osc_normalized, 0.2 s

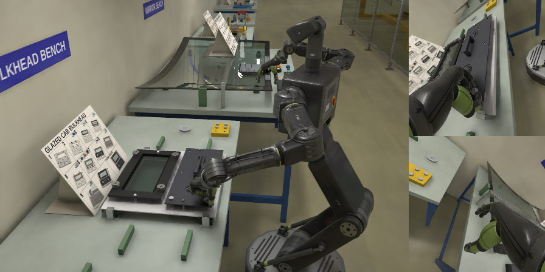R 377 -396 199, 0 0 -100, 98 18 0, 81, tips 15 -1 125, 24 94 126, 7 95 125, -10 40 66, -21 40 59. L 163 602 65, 3 -2 -100, -81 59 -3, 4, tips 18 -33 106, 18 -59 108, 6 -45 65, -10 -42 58, -22 -41 53. Base. Camera -416 1529 846, 48 -76 -43, -85 -53 -1

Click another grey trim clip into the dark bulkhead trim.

[-0.002, -0.001, 0.000, 0.000, 0.000, 0.000, -0.68, 0.000, 0.000, 0.000, 0.000, 0.000, 0.000, 0.000, 0.000, 0.000, 0.000, 0.000, 0.000, 0.000, 0.000, 0.000, 0.001, -0.001, -0.009, 0.000, 0.000, 0.000, 0.99, 0.000, 0.000, 0.000, 0.000, 0.000, 0.000, 0.000, 0.000, 0.000, 0.000, 0.000, 0.000, 0.002, 0.000, 0.006, 0.000, 0.000, 0.000]
